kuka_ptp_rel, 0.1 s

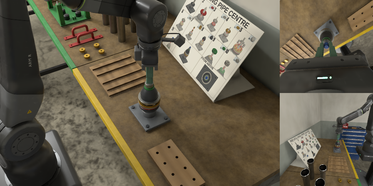R joints -13 23 95 0 62 43, 483 29 179, 0 0 -100, -50 -87 0, 17. Torso joints 480. Base. Camera 114 -599 809, 34 64 -69, 87 -48 -2

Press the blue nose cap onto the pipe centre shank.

GRIP(8.4)
